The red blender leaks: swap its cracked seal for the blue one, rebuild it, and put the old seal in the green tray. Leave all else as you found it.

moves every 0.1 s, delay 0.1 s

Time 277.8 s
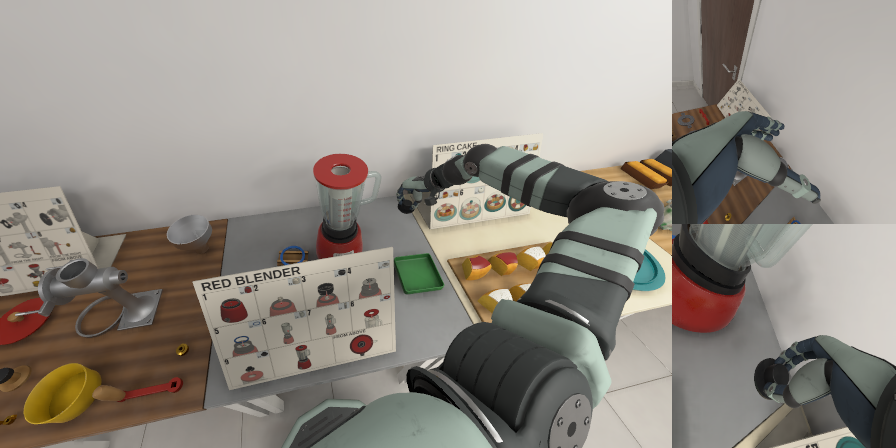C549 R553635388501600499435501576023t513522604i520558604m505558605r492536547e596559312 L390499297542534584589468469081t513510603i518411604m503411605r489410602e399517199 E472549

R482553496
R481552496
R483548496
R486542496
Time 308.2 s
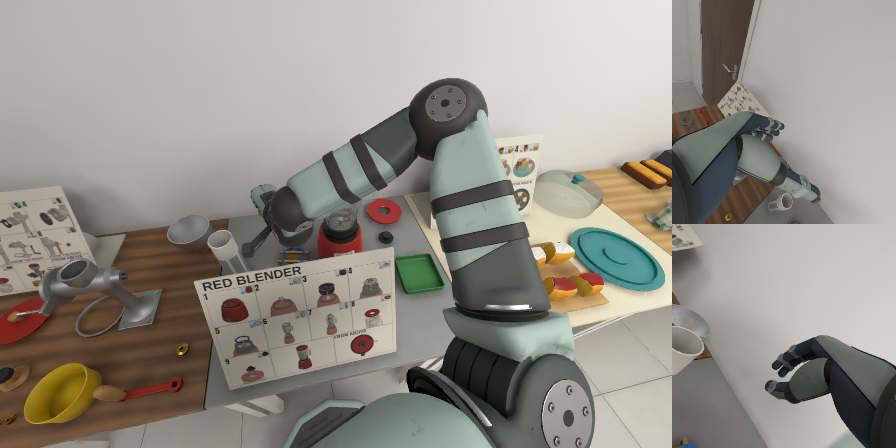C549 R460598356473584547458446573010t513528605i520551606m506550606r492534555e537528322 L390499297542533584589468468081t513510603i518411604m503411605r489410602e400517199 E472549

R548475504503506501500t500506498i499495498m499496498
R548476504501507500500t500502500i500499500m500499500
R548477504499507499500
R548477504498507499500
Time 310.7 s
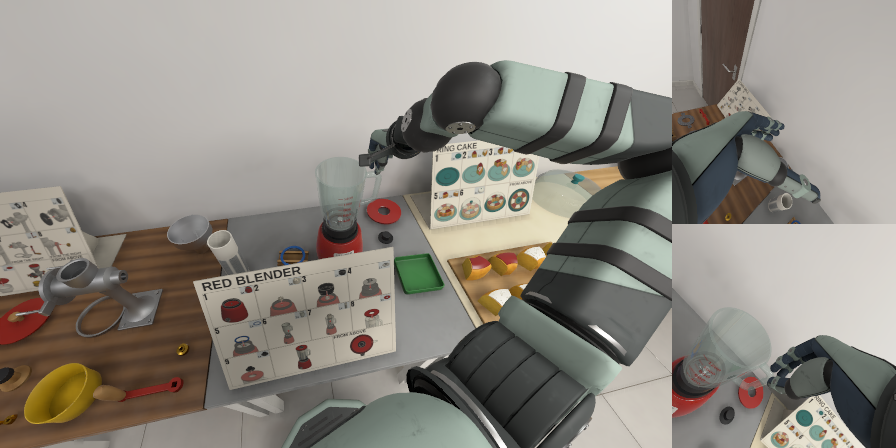C549 R521576363497598517480482596005t513531605i520548606m506548606r492534555e587530305 L390499297542533584589468468081t513510603i518411604m503411605r489410602e399517199 E472549

R501526499
R501534501
R502533503e502517511
R505525509
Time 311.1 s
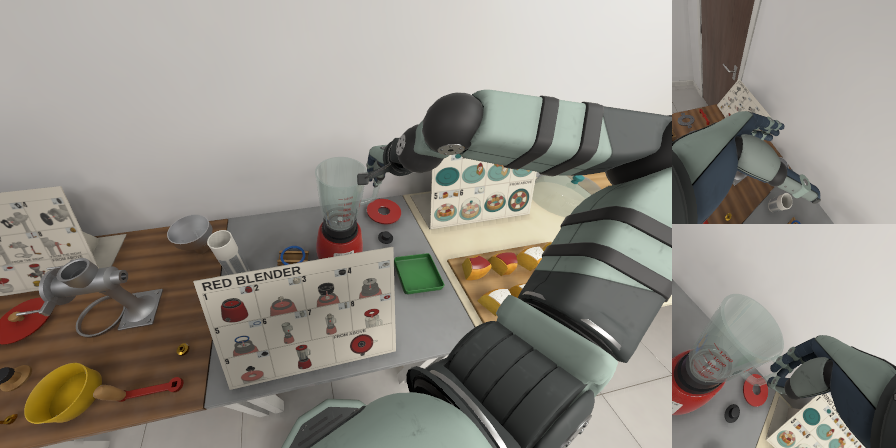C549 R522589364497598517480483596005t513531605i520548606m506548606r492534555e588535309 L390499297542533584589468468081t513510603i518411604m503411605r489410602e399517199 E472549

R508515515
R508506520
R506502522
R503499523
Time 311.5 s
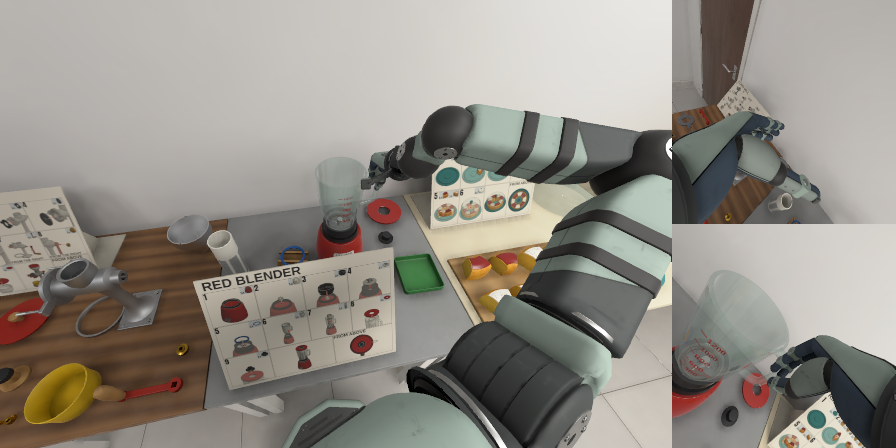C549 R524593372497598517480483596004t513531605i520548606m506547605r492534555e589539311 L390499297542533584589468468081t513510603i518411604m503411605r489410602e399517199 E472549

R500499523i500500499
R495499527
R490500530
R481500534m500502500
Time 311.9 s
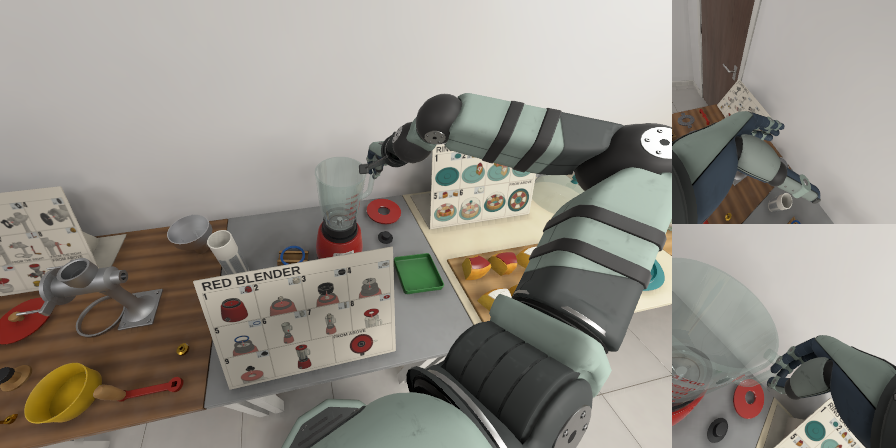C549 R522593384497598517480483596003t513530605i519545604m506547605r492534555e584538314 L389499297542533585589468468081t513510603i518411604m503411605r489410602e399517199 E472549

R471500536m500501500
R460499531i501504502
R453499521i501504502
R449499507i501504502
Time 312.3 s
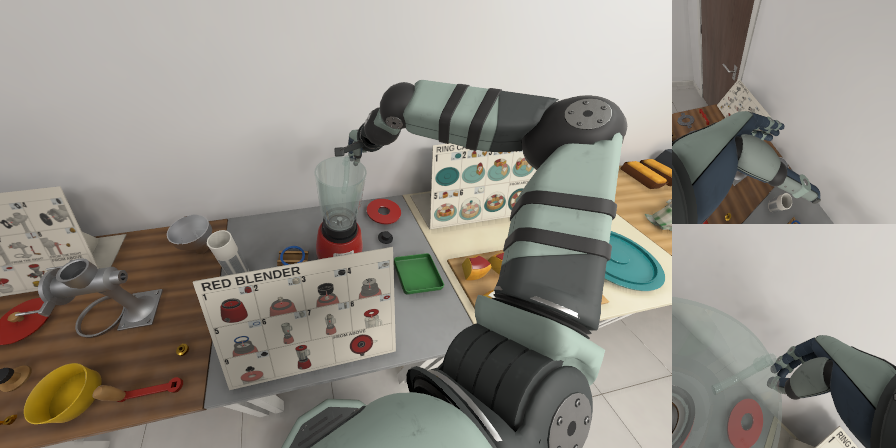C549 R507593397497599517480483596004t510532604i520548606m506548605r492534555e565533321 L390499297542534584589468469081t513510603i518411604m503411605r489410602e399517199 E472549

R447499494i500500499e455498510
R450499480500500500500t503497501
R456500469t503495501
R465499460
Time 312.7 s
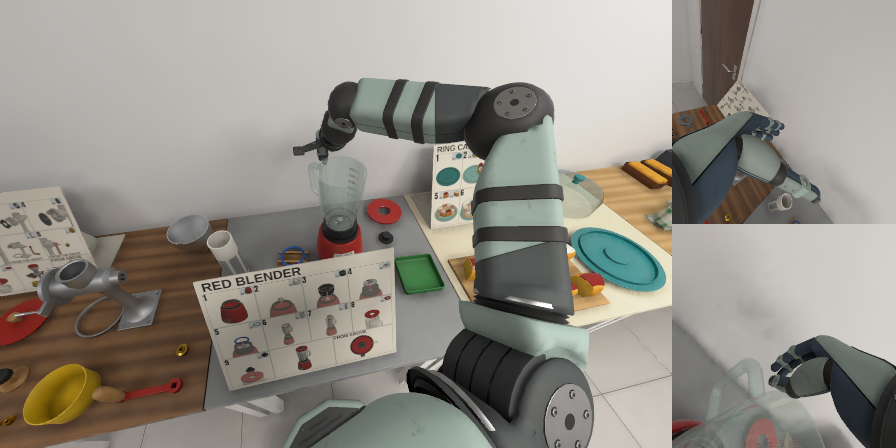C549 R487593392497599517480483596003t512533604i520548605m506548605r492534555e549531323 L390499297542533585589468468081t513510603i518411604m503411605r489410602e400517198 E472549

R474500454t502497501
R487500451
R498500449t501498500
R511500450
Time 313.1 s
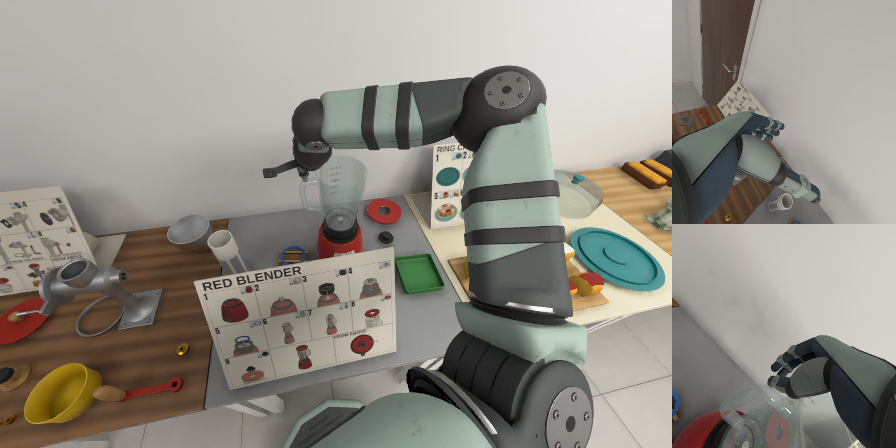C549 R480593372496598517480483596004t514532605i520548605m506548605r492534555e545525320 L390499297542533584589468468081t513510603i518411604m503411605r489410602e400517199 E472549

R523499452
R535500460t499497501e526486486
R543500469t498497501
R549500480
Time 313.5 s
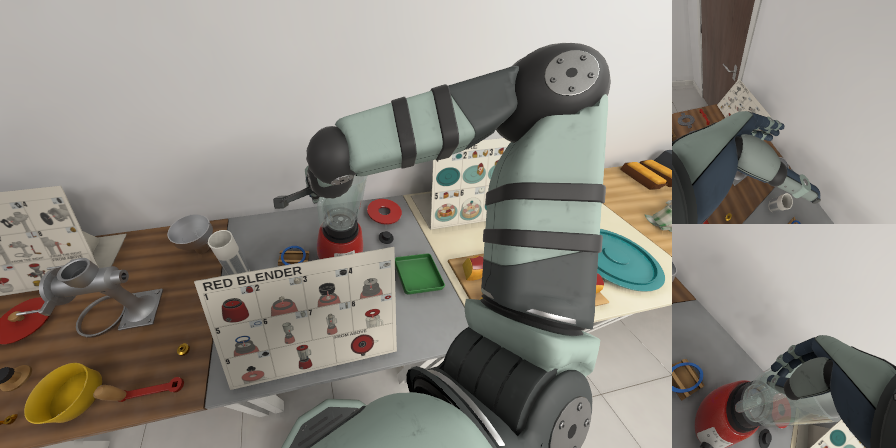C549 R492593355496598517480482596005t514531605i520548605m506548605r492534555e557520315 L390500297542533585589468468081t513510603i518411604m503411605r489410602e400517199 E472549

R552500492
R553500506t498499500
R551501518t499501500
R545501530m499501500
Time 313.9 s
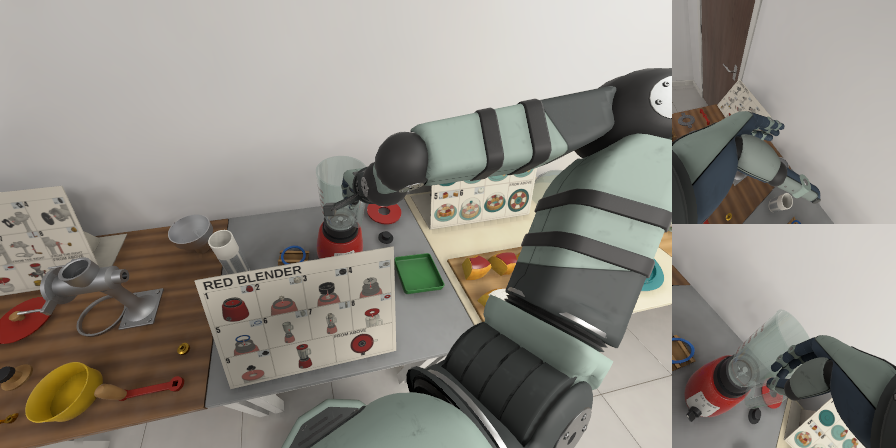C549 R513592356496598517480482596006t512529605i520548605m506547605r492534555e580528311 L390500297542533585589468468081t513510603i518411604m503411605r489410602e400517200 E472549

R538501539m499501500e535536498
R526500546t501501500e518527503
R514500549i500500501e501513507
R500499550m500502501e486500512
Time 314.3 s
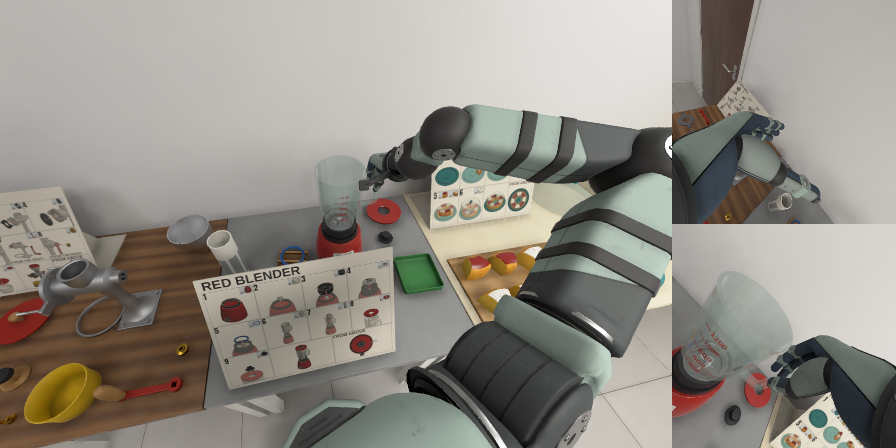C549 R524593374496599516480484597004t513531605i520548605m505547605r492534555e588539311 L389499297542533584589468468081t513510603i518411604m503411605r489410602e399517199 E472549

R489498548e473493517
R476498543e463489520
R466499537i500502500e455490521
R457500527m500499500e451492520
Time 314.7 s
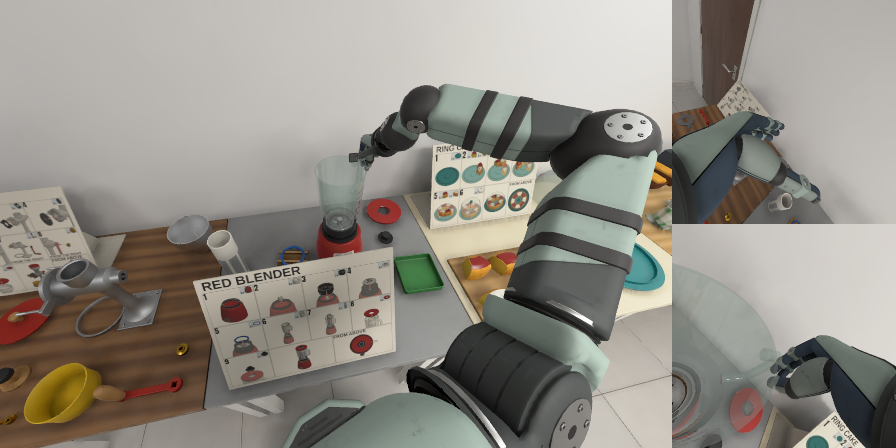C549 R515593393497599516480483597004t513531605i520546605m505549605r492534555e574535319 L390499297542533585589468468081t513510603i518411604m503411605r489410602e399517199 E472549

R452500517i500503501
R448499503
R447499489t502498500
R450500475i500499500
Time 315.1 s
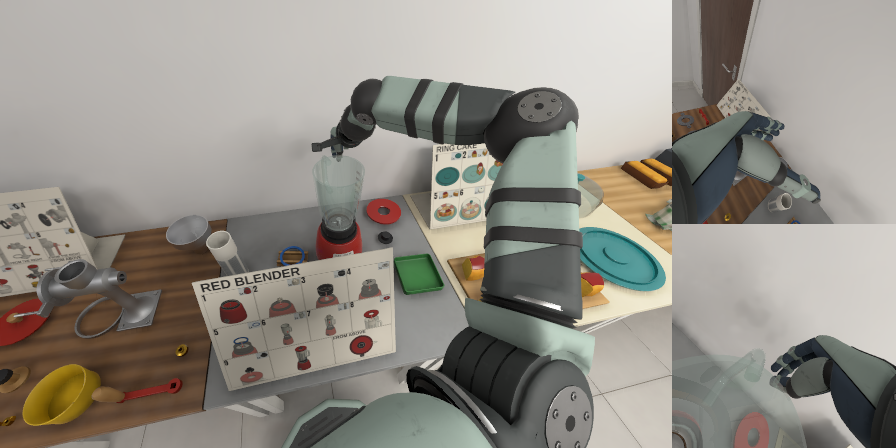C549 R495593396496599516480484597001t511534604i520549606m505548605r492534555e554532323 L390499297542534584589468469081t513510603i518411604m503411605r489410602e399517198 E472549

R457500465t502495501
R468500456t502494501
R479498453t500498501
R491500451e495491494
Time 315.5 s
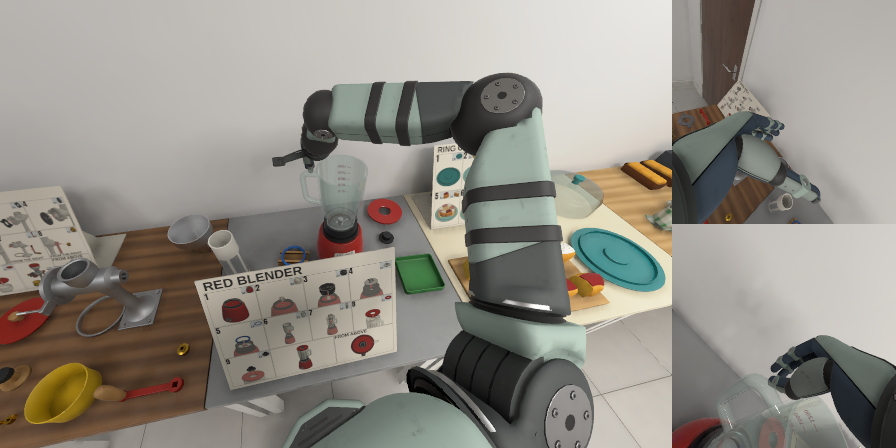C549 R480593381497599517480483596004t513531604i520548606m505548605r492534555e545528322 L390499297542533585589468468081t513510603i518411604m503411605r489410602e400517199 E472549

R500500453
R508500461
R511500471
R508500484t500498500
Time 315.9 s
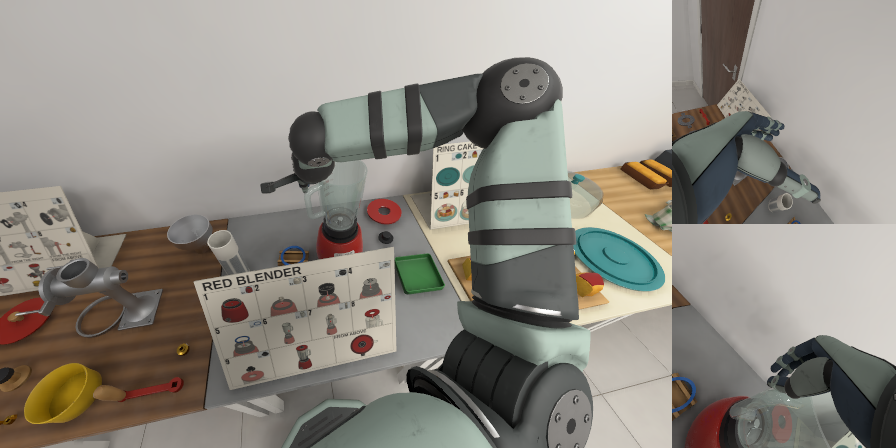C549 R481593365496598517480482596004t513531605i520548606m505548605r492534555e546525320 L390499297542533584589468468081t513510603i518411604m503411605r489410602e400517199 E472549

R504498495
R499489504
R496478509t499499500
R496472507t499501500
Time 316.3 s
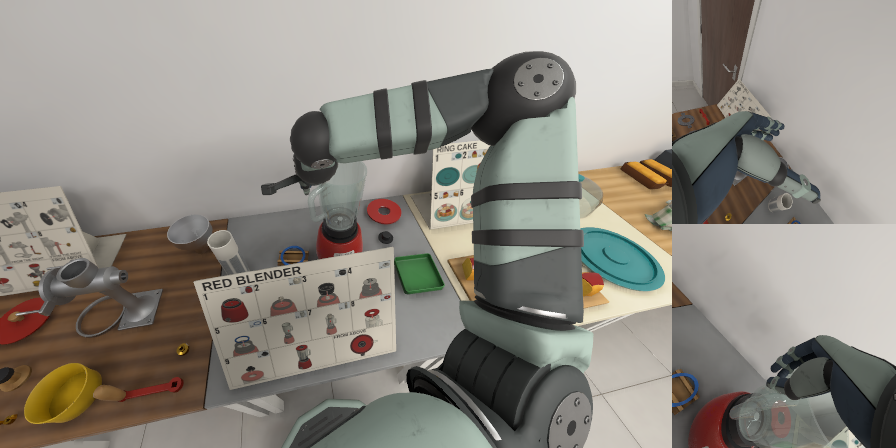C549 R481590364497599517480483596005t513530605i520548606m505548605r492534555e547523318 L390499297542533584589468468081t513510603i518411604m503411605r489410602e400517199 E472549

R499472503
R501482500
hold
R501499500
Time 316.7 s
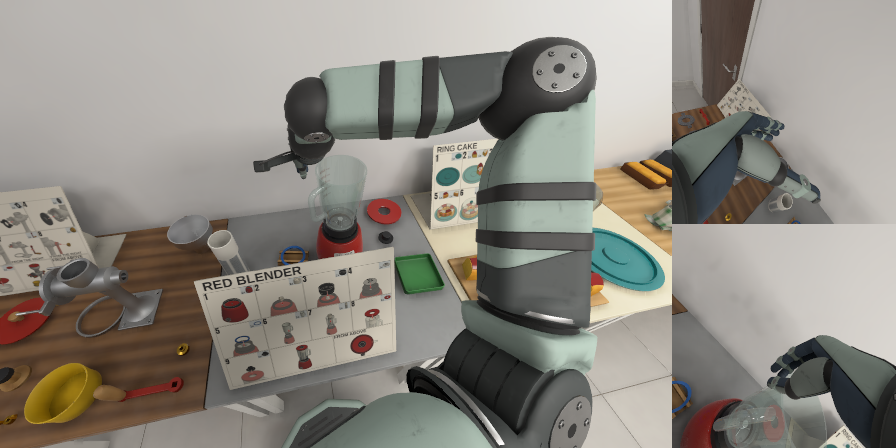C549 R481581366497599517480483596004t512531605i520548606m505548605r492534555e548520316 L390499297542533585589468468081t513510603i518411604m503411605r489410602e400517199 E472549

hold
hold
hold
hold
hold
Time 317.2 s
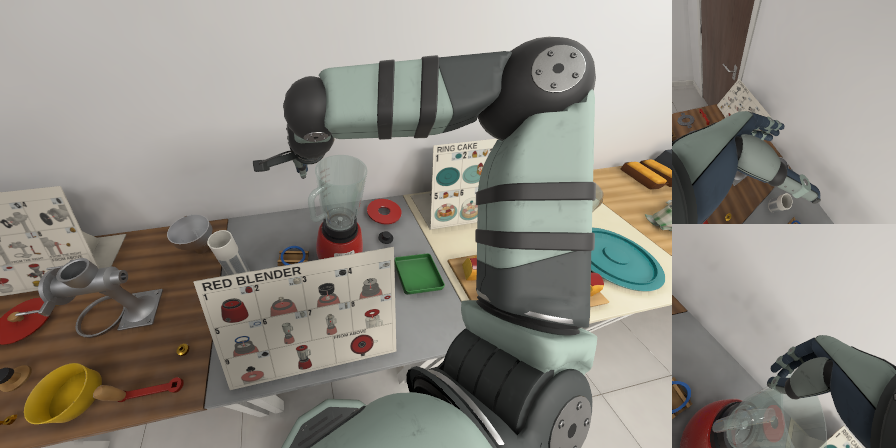C549 R480581366497599517480483596004t512531605i520548606m505548605r492534555e548520315 L390499297542533584589468468081t513510603i518411604m503411605r489410602e400517199 E472549

R502499499
R503499499
hold
hold
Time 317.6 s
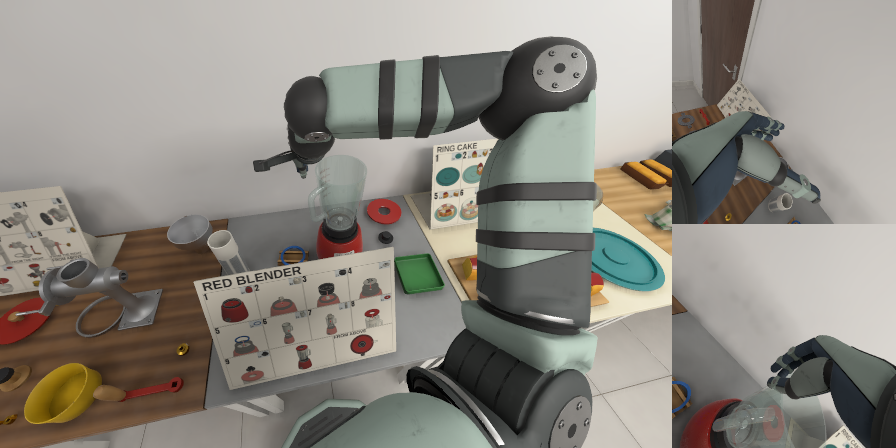C549 R481581366497599517480483596004t512531605i520548606m505548605r492534555e548520315 L390499297542533585589468468081t513510603i518411604m503411605r489410602e400517199 E472549

hold
R510498498502496501500
R521496497504491502500
R536493495505487502500e558516499
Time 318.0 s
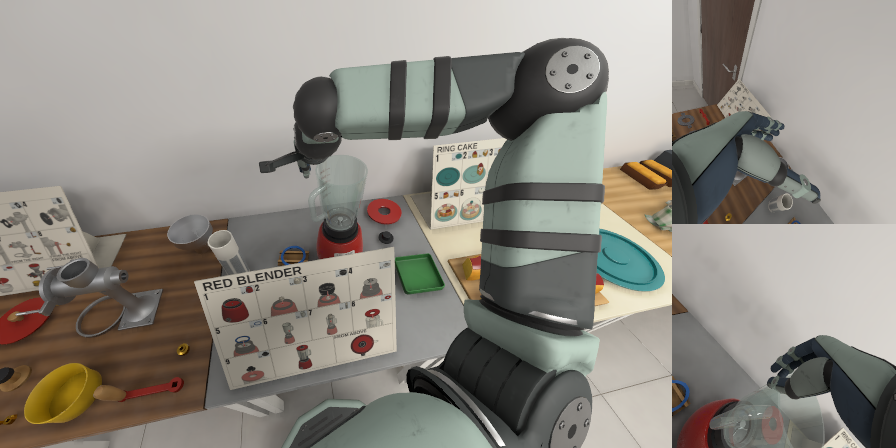C549 R485580366494598519474480594004t512531605i520548606m505548605r492534555e556521315 L390500297542533584589468468081t513510603i518411604m503411605r489410602e400517199 E472549

R548493493506485503500
R552495493507484503500
R549497493507484503500
R536502494506486502500
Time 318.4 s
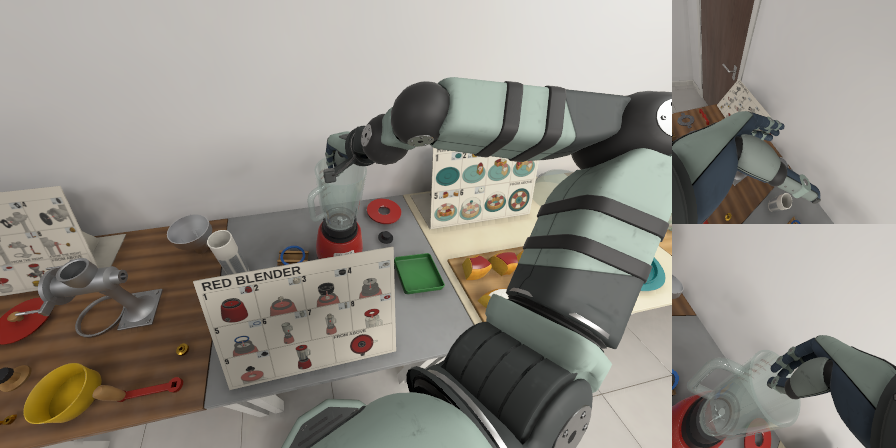C549 R504578363485595526455470584004t512531605i520548606m505548605r492534555e586535311 L390499297542533584589468468081t513510603i518411604m503411605r489410602e399517199 E472549

R522505496504490501500
R510504498502495501500
R502501498
hold
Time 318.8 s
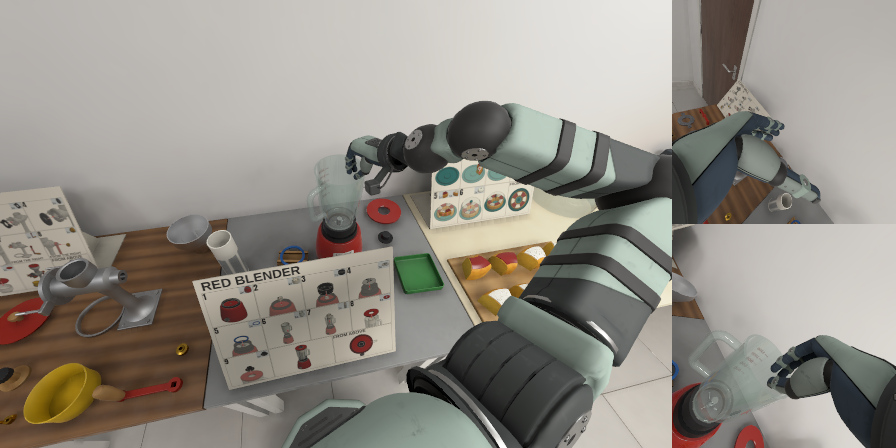C549 R510579362480594528447465578004t512531605i520548606m505548605r492534555e596546308 L389499297542533584589468468081t513510603i518411604m503411605r489410602e399517199 E472549

R500499498
hold
Rt500496500i501506501m501503500r500500501
Rt500483502i501520502m501513502r500498512
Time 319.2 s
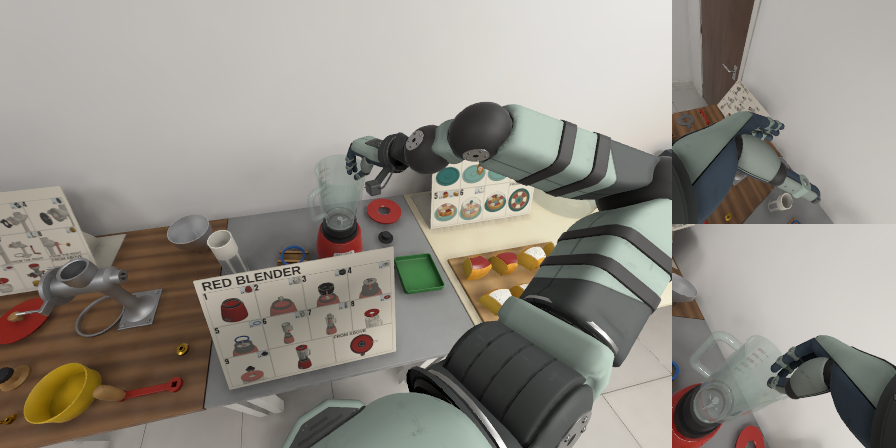C549 R510579362480594528448465578005t512531605i520548606m505548605r492534555e596546308 L390499297542533585589468468081t513510603i518411604m503411605r489410602e400517199 E472549

Rt500469501i500533501m500525503r498510535
Rt500465498i498532498m498533500r497537545
Rt500474496i497522496m498524499r497552533
Rm498518497r499542512
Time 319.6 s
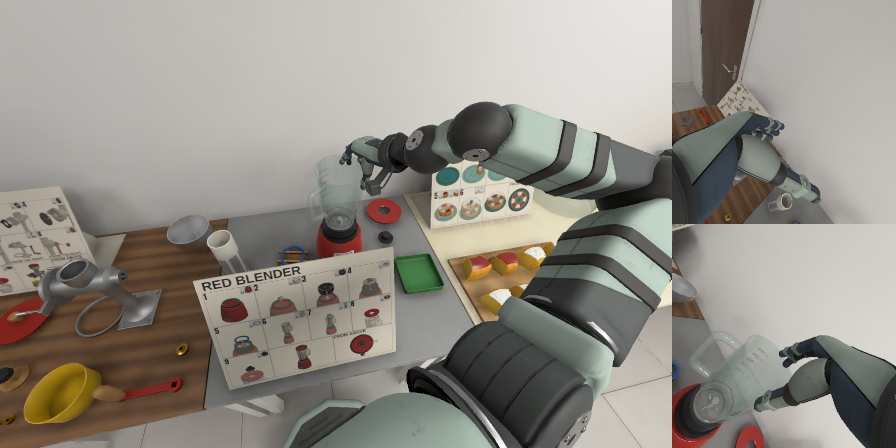C549 R510579362480594528448466578075t512495605i519585606m504580607r489564603e596546308 L390499297542533584589468468081t513510603i518411604m503411605r489410602e400517199 E472549

Rr501524500
Rr501511498
hold
hold
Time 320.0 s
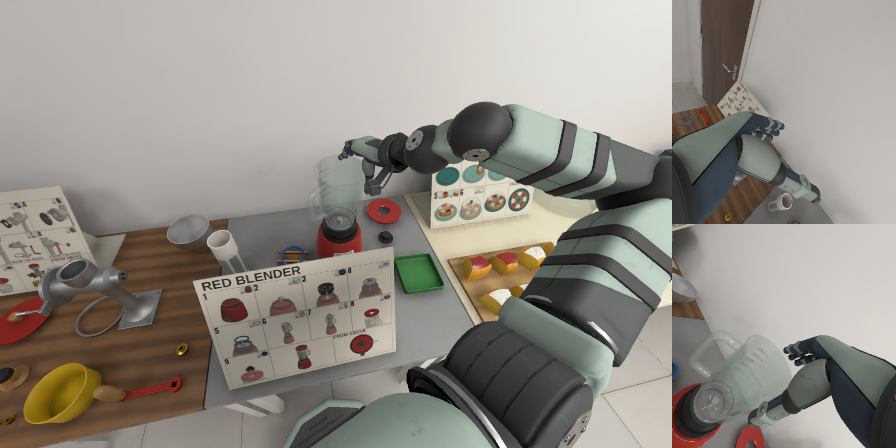C549 R510579362480594528448466578081t512490603i518589604m503589605r490589602e596546308 L390499297542533584589468468081t513510603i518411604m503411605r489410602e400517199 E472549

hold
Rr500501500
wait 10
R500501499t500502501r500499500
R500509500500500499500t500509502i500496501m500496500r500495500
R500518500t500513501i500493501m500493500r500492500
R500523500500499499500t500514501i500491501m500490500r500490500
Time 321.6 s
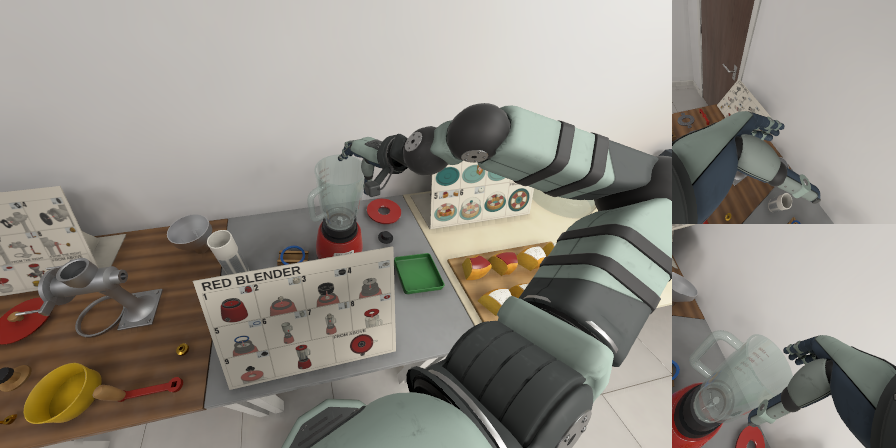C549 R509582363481594528447466578080t512494604i518586605m503587605r490587602e596547309 L390499297542533585589468468081t513510603i518411604m503411605r489410602e400517199 E472549

R500525500t500511500i500490500m500489500r500490500
R501526499t500510500i500490500m500489500r500490500
R501525498t500510500i500489500m500489500r500489500
R500521499t500505500i500489500m500489500r500489500
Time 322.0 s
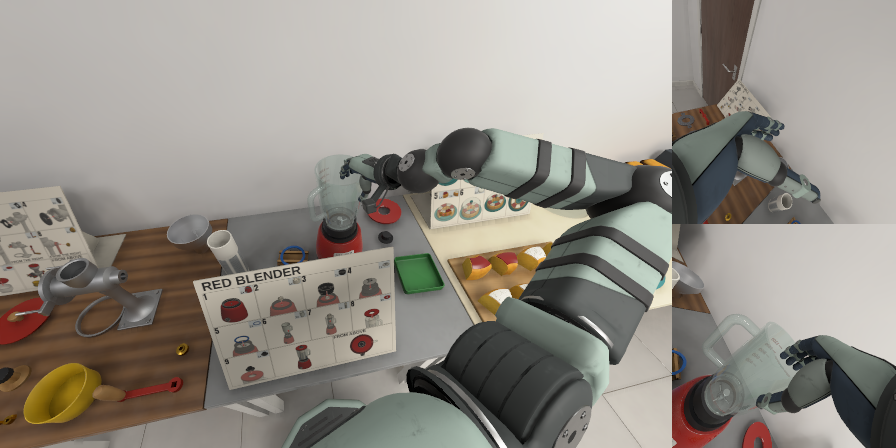C549 R509593363482594528446467577052t512509605i518573606m503574605r490574602e597552309 L390499297542533584589468468081t513510603i518411604m503411605r489410602e400517199 E472549

R500516499t500504500i500496500m500495500r500495500
R500508499t500503500i500496500m500495500r500495500
Rm500499500
Rt501515497i500490498m500495499
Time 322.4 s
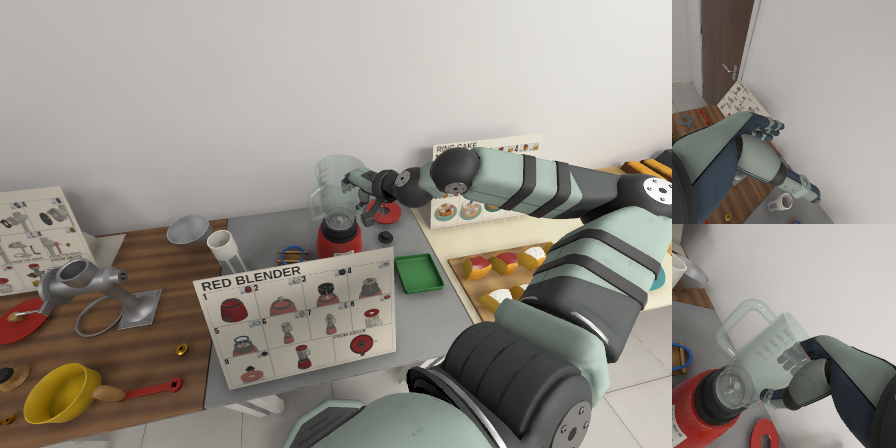C549 R509599363482594528446466577040t512514605i518566606m503566605r490566602e597554310 L390499297542533584589468468081t513510603i518411604m503411605r489410602e400517199 E472549

Rt500501500i500498500m500498500
Rm500499500
Rt500493501
hold
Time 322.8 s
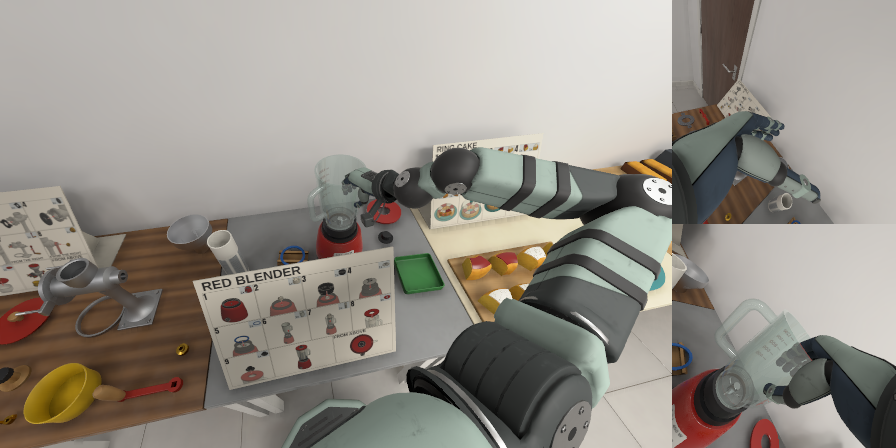C549 R509599363482594528446466577032t512518605i518562606m503563605r490564602e597554310 L390499297542533584589468468081t513510603i518411604m503411605r489410602e400517199 E472549

R499499499
hold
hold
hold
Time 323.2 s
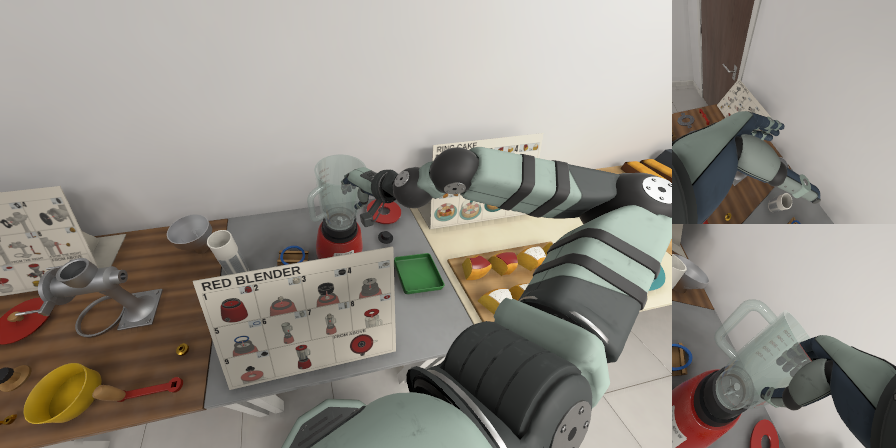C549 R509599363481594528446466577035t513515605i518563606m503563605r490564602e597554310 L390499297542533584589468468081t513510603i518411604m503411605r489410602e400517199 E472549

Rt500505500i500496500m500497500r500497500
Rt500506500i500494500m500495500r500495500
Rt500506500i500494500
Rt500505500i500494500m500495500r500495500
Rt500505500i500494500m500495500r500495500
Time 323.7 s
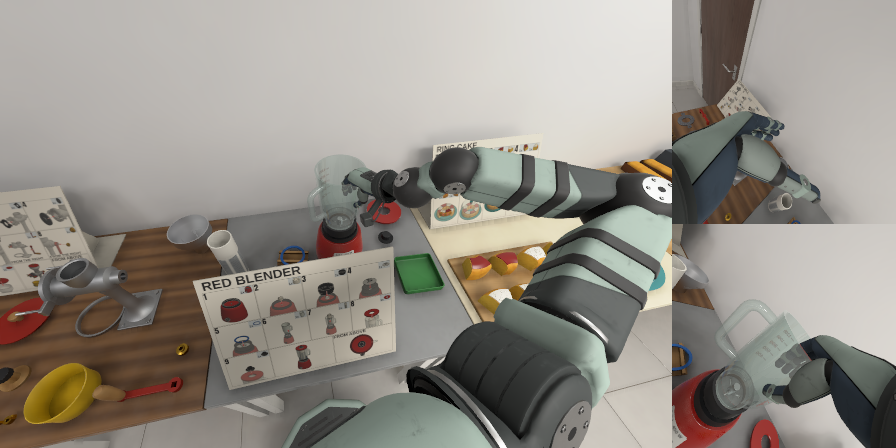C549 R509599363481594528446466577024t513521605i518557606m503558605r490559602e597554310 L390499297542533584589468468081t513510603i518411604m503411605r489410602e400517199 E472549

Rt500504500i500494500m500495500r500495500
Rt500504500i500493500m500495500r500495500
Rt500505500i500493500m500495500r500495500
Rt500505500i500493500m500495500r500495500
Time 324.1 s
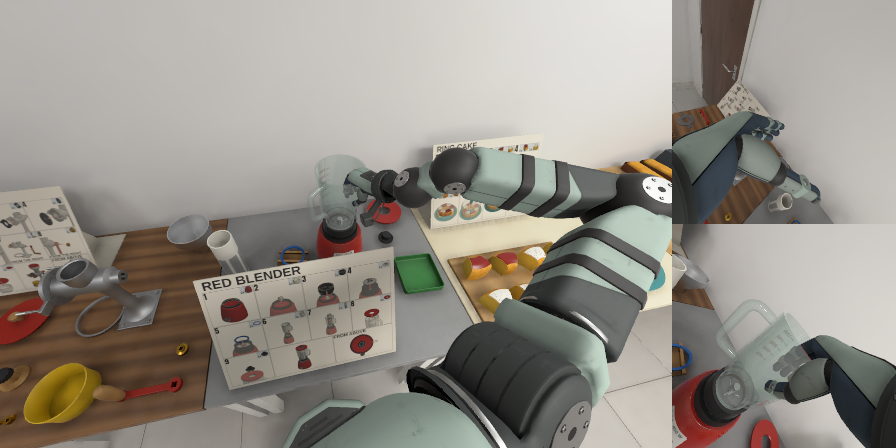C549 R509599363481594528446466577012t513526605i518549606m503552605r490553602e597554310 L390499297542533584589468468081t513510603i518411604m503411605r489410602e400517199 E472549

Rt500505500i500498499m500495500r500495500
Rt500501500m500495500r500495500
Rm500495500r500495500
Rm500495500r499500500
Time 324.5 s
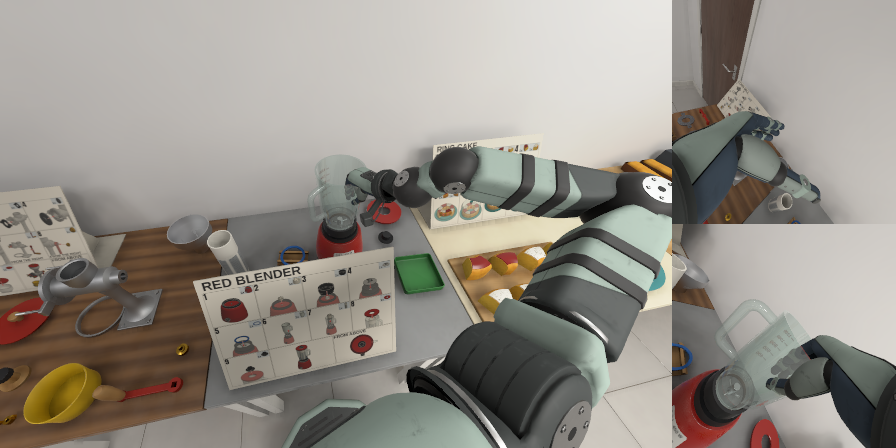C549 R509599363482594528446467578005t513528605i518546605m503546605r490548603e597553310 L390499297542533584589468468081t513510603i518411604m503411605r489410602e400517199 E472549

Rt501514496i499494498m500498499r500498499
Rt502525490i499487495m500496497r500496498
Rt502525489
Ri499489495m501494496r501495498
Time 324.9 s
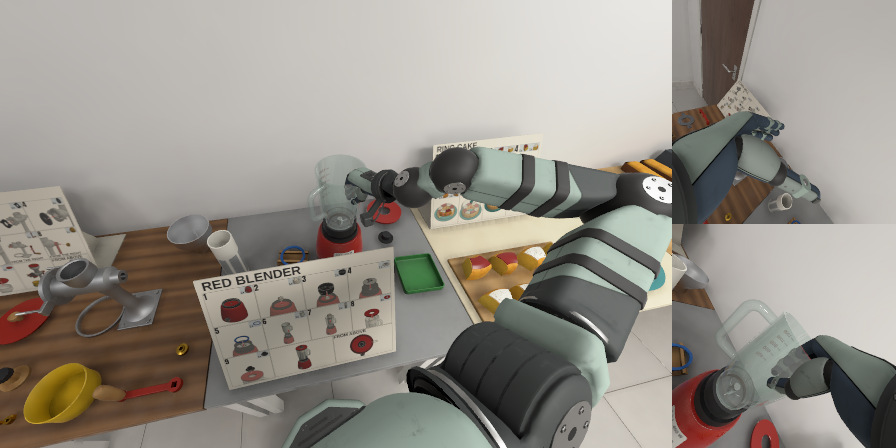C549 R509599363482594528446467577000t513531605i517544604m503544605r489548603e597553310 L390499297542533585589468468081t513510603i518411604m503411605r489410602e400517199 E472549

R500496499t503524489i499488495
R501492499t503524489r501494498
R501484499t503527487i501486494m500493497
R500476498t504530484i501485492m500492496r501494497
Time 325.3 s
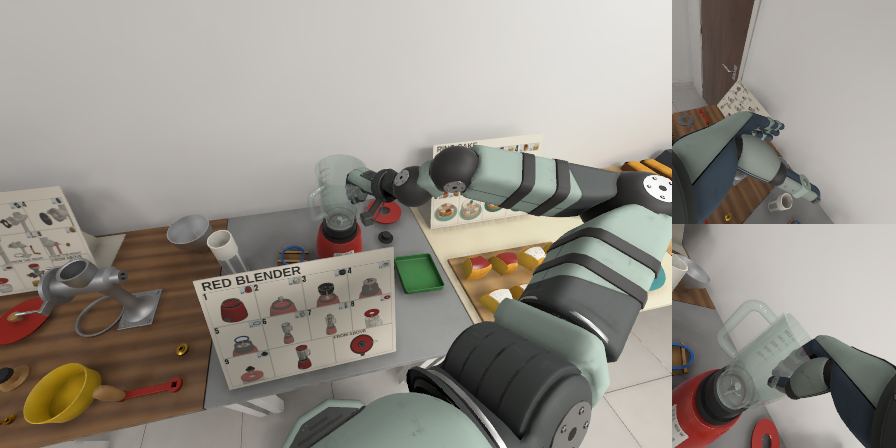C549 R509598362482595527446468578000t513531605i516543605m504544605r489547603e597552309 L390499297542534584589468469081t513510603i518411604m503411605r489410602e400517199 E472549

R500472497t504531483i500484492r501493497
R500474497i500485493m501493496r501494497
R500479497t504532483m501494496r500496498
R500488498
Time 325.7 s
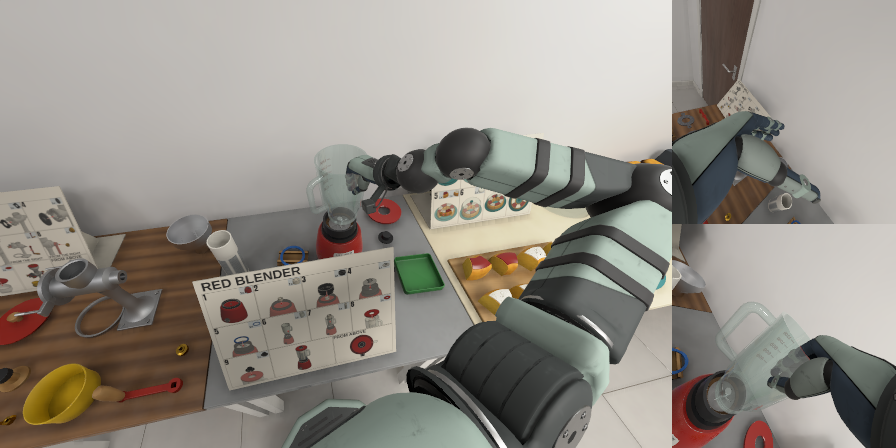C549 R509590362482595527446468578000t513531605i518543605m504543605r490546602e596549309 L390499297542533584589468468081t513510603i518411604m503411605r489410602e400517199 E472549

R500494499502501502500
hold
hold
hold
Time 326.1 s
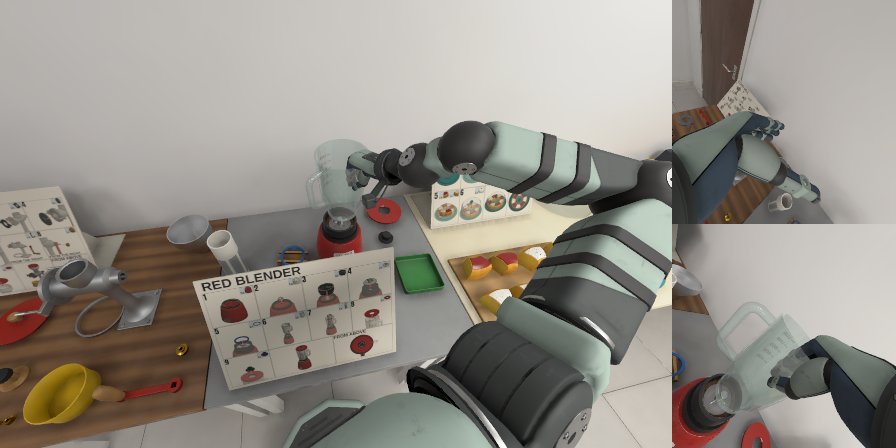C549 R509587362482594528447467578000t513531605i517543605m504543604r489547602e596548308 L390499297542534584589468468081t513510603i518411604m503411605r489410602e400517198 E472549

hold
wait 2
R500496497
hold
R500496497502499501500
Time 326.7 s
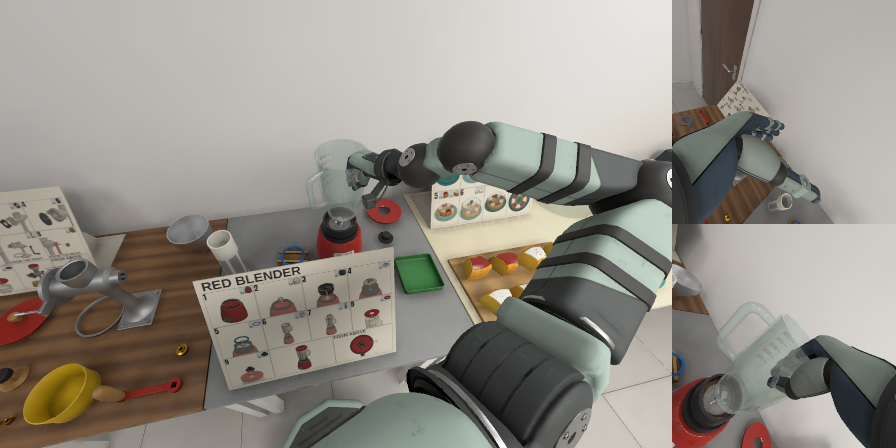C549 R509587362482594528447467578000t513531605i517543605m504543604r489547602e596548309 L390499297542533584589468468081t513510603i518411604m503411605r489410602e400517199 E472549

hold
hold
R491490501
R480485505501499501500
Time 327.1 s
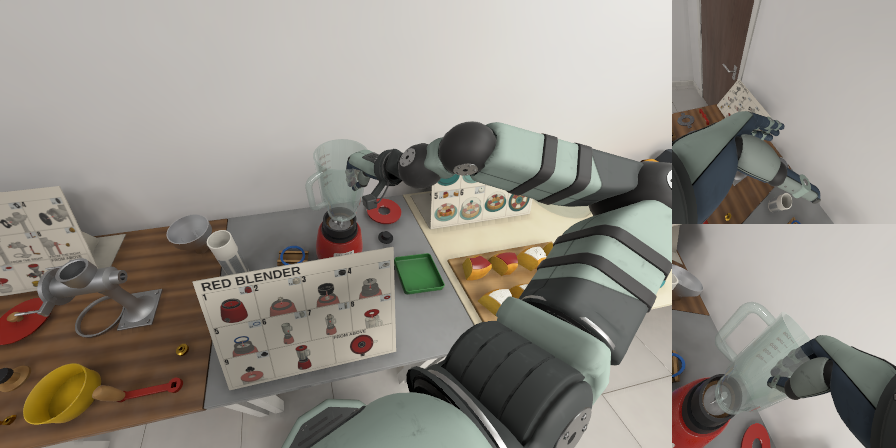C549 R509587362481594528446467578000t513531605i517543605m504543604r489546602e595547309 L390499297542533584589468468081t513510603i518411604m503411605r489410602e399517199 E472549

R465489511502498502500
R455501515502497502500e461481522
R450509517502497502500e455486525
R450513516501498502500e453492524
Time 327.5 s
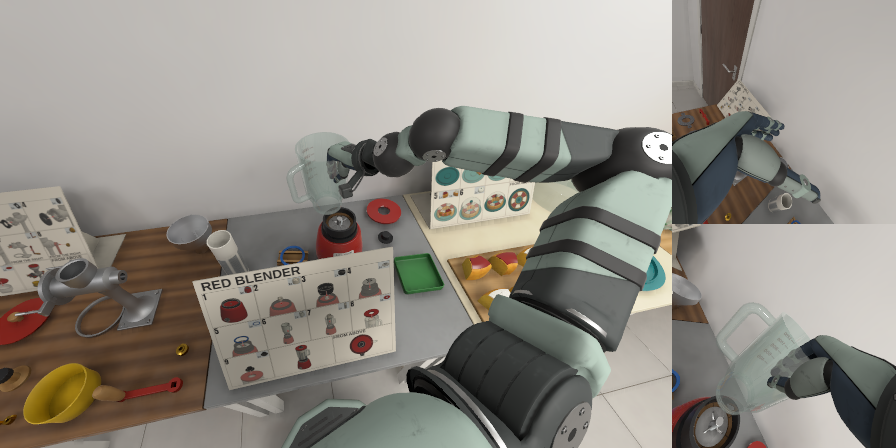C549 R496586368480594527445466576000t513531605i517543605m504543604r489546602e584539315 L390499297542533585589468469081t513510603i518411604m503411605r489410602e399517199 E472549

R452516516502498503500
R454518515502498503500
R456520515502498502500
R457522515502498502500
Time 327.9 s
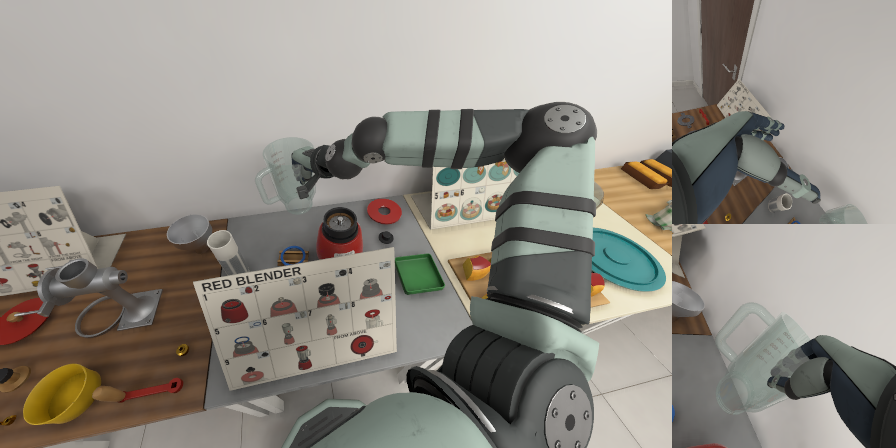C549 R473595376478594526442466574000t513531605i517543605m504543604r489546602e559538325 L390499297542533584589468469081t513510603i518411604m503411605r489410602e400517198 E472549

R458524515502498502500t505532483i499485492m499495497r501495498
R459527515502498502500
R461530514502498503500
R464533513502498503500
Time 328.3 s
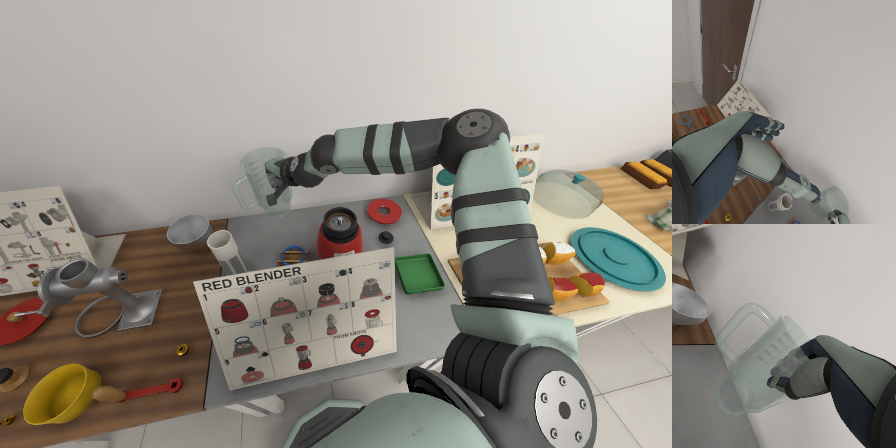C549 R456606382477594526441465573000t513531605i517543605m503543604r490546602e545543329 L390499297542533585589468469081t513510603i518411604m503411605r489410602e400517198 E472549

R470537512t504532483m501496498
R475540510502499502500e467539504
R485541506502499502500
R494537503
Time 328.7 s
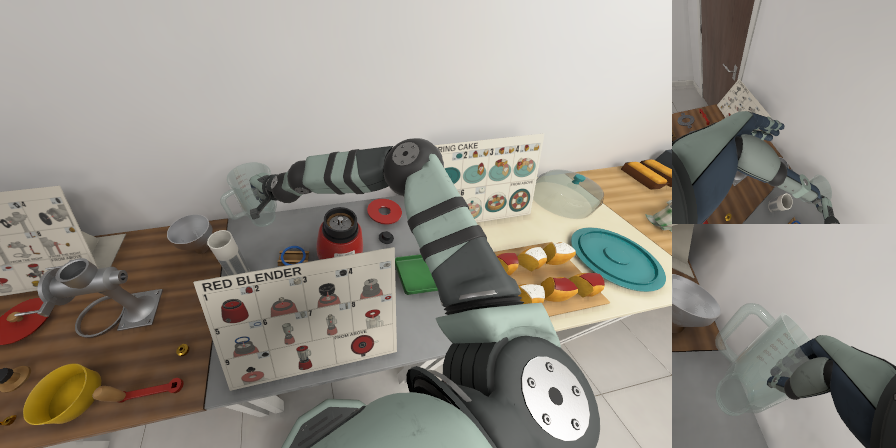C549 R441626387475593525439464571000t513531605i518543605m504543604r490546602e527560332 L390499297542533584589468468081t513510603i518411604m503411605r489410602e400517198 E472549

R500525501
R502514500
hold
R503499499
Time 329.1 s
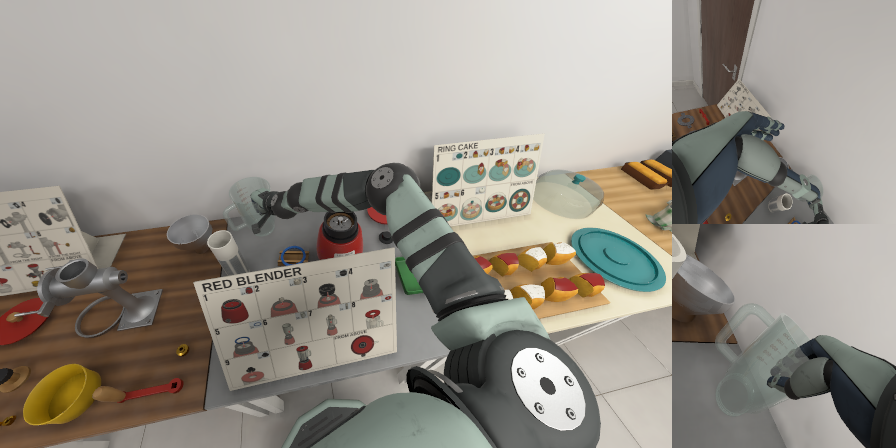C549 R439637388474593526439464571000t513531605i518543605m504543604r490546602e524566331 L390499296542533584589468468081t513510603i518411604m503411605r489410602e400517198 E472549

hold
hold
R501500499500500500500t503525488i499489494m500496498r500496498
Rt501509497i500496498m500499499r500499499
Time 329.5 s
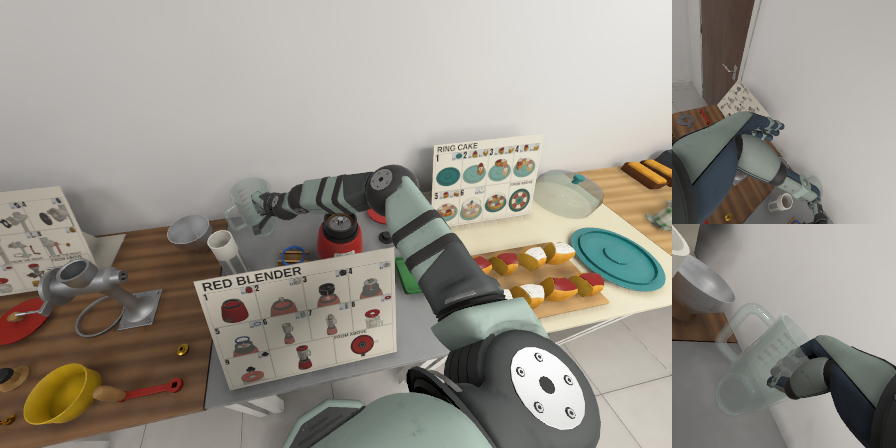C549 R440637388474593525439464571000t513531605i518543605m504543604r490546602e524566332 L390499297542533585589468468081t513510603i518411604m503411605r489410602e400517198 E472549

Rt500499500i500501500m500501500r500501500
hold
Rt500499500m500501500r500501500
R502500499i500501500m500501500r500502500
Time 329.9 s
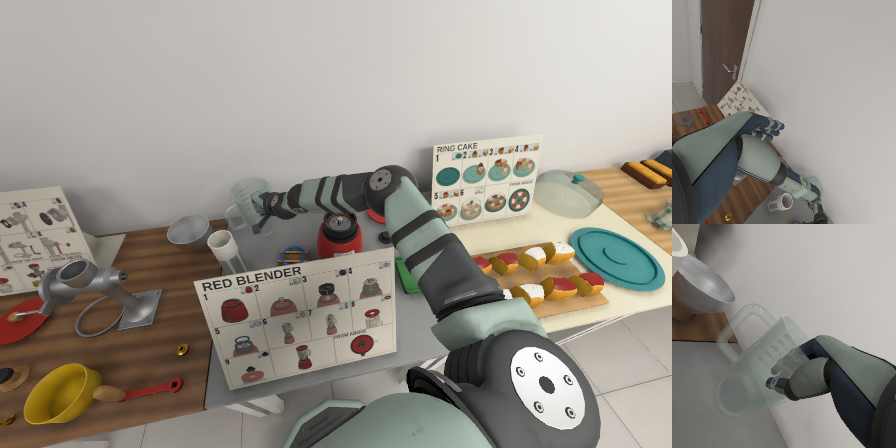C549 R439637389474593525439464571004t513528605i518545605m504544605r490547602e524566332 L390499297542533585589468468081t513510603i518411604m503411605r489410602e400517199 E472549

Rt500498500i500503500m500503500r500503500
Rt499495499i500508500m500508500r500507500
Rt499491499i500513500m500511501r500509500
Rt499491500i500515500m500512501r500510500
Rt500490500i500512500m500512500r500511500
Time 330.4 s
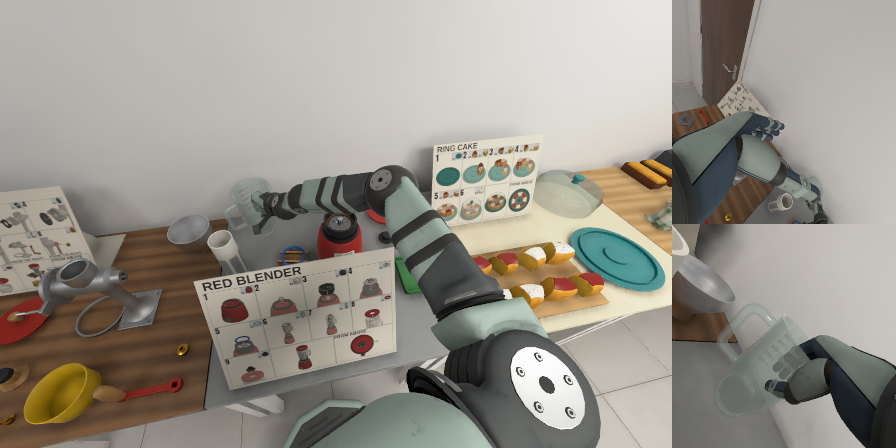C549 R439637389474593526439464571020t513522604i518555605m504554605r490555602e524566332 L390499297542533585589468468081t513510603i518411604m503411605r489410602e400517199 E472549

Rt500492500i500508500m500510500r500509500
Rt500495500
hold
hold
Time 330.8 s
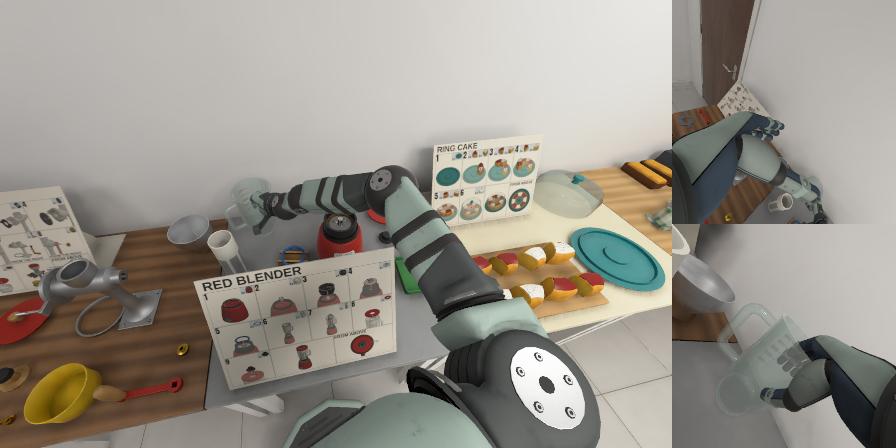C549 R440637389474593526439464571039t512513604i518565605m504565605r490566602e524566332 L390499297542533585589468468081t513510603i518411604m503411605r489410602e400517199 E472549

hold
R501497499
R501487499
R501475499
R502467499
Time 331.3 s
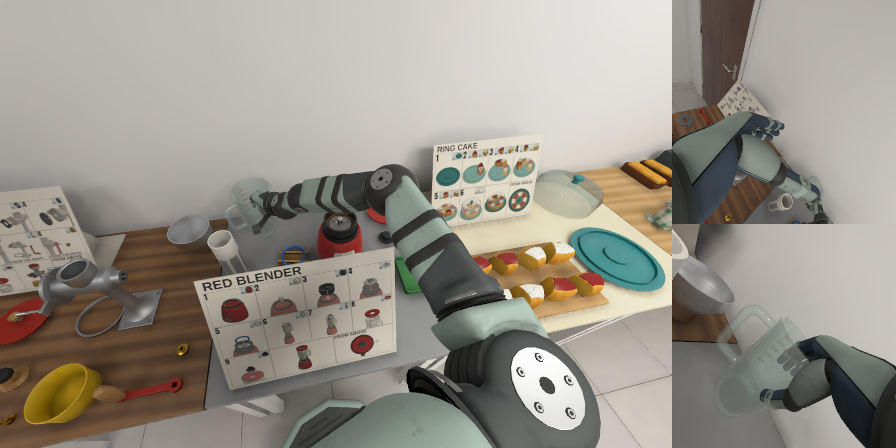C549 R439635388474593526439464571040t512513604i518565605m504565605r490566602e524565332 L390499297542533584589468468081t513510603i518411604m503411605r489410602e400517199 E472549

R502464499
R502464499501500501500
R506467498502501502500
R522473495504506504500e525486502
